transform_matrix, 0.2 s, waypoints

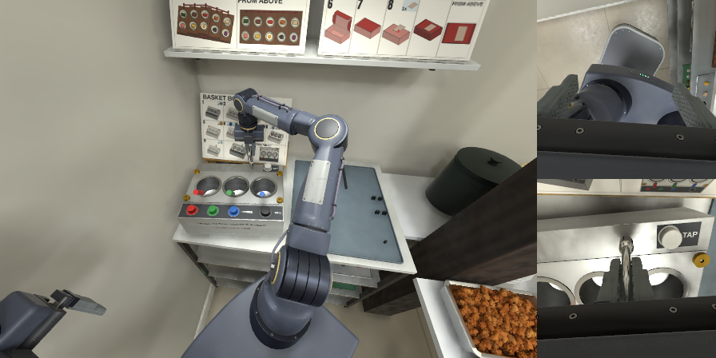R 506 -465 236, 0 0 -100, -75 -66 0, 11. L 251 157 383, 0 0 -100, 34 -94 0, 110. Base. Head -47 48. Camera 26 -58 766, 46 -49 -75, -73 -68 0
right matrix: 0.661 -0.750 0.000 0.506 -0.750 -0.661 0.004 -0.465 -0.003 -0.003 -1.000 0.236; gripper: 0.011
left matrix: 0.941 0.338 0.002 0.251 0.338 -0.941 -0.001 0.157 0.002 0.001 -1.000 0.383; gripper: 0.110
base: 0.000 0.000 0.000
head: -0.819 0.839

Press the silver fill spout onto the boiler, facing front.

right matrix: 0.661 -0.751 0.004 0.507 -0.751 -0.661 -0.001 -0.466 0.003 -0.002 -1.000 0.231; gripper: 0.000
left matrix: 0.941 0.338 0.003 0.251 0.338 -0.941 -0.001 0.157 0.002 0.002 -1.000 0.383
